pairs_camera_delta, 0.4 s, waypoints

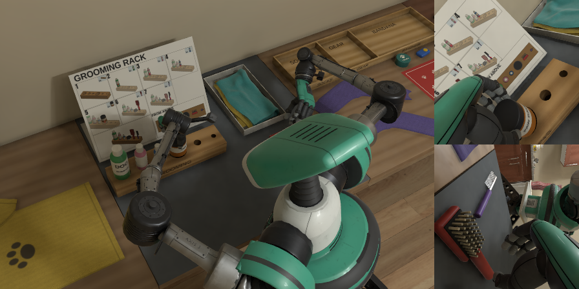R 254 -83 1641, -58 76 29, 48 61 -64, 37, tips 15 21 124, 21 73 125, 4 73 125, -12 73 121, -27 75 109. L -121 -21 1504, -3 63 77, 20 76 -62, 49, tips 15 -17 124, 21 -81 125, 4 -82 126, -13 -75 122, -28 -77 110. Base. Camera 1272, 3 -63 -77

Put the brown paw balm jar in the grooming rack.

R: position x=+0 y=+0 z=+0 grip=+1 thumb thumb_x=+0 thumb_y=+0 thumb_z=+0 index index_x=+0 index_y=+0 index_z=+0 middle middle_x=+0 middle_y=+0 middle_z=+0 ring ring_x=+0 ring_y=+0 ring_z=+0 little little_x=+0 little_y=+0 little_z=+0 | L: position x=-1 y=-1 z=+4 rotation rx=-0.2 ry=-1.2 rz=+1.0 grip=-15 thumb thumb_x=+1 thumb_y=-25 thumb_z=-6 index index_x=-2 index_y=+15 index_z=-2 middle middle_x=+1 middle_y=+10 middle_z=-2 ring ring_x=+0 ring_y=+1 ring_z=-1 little little_x=+0 little_y=+0 little_z=+0
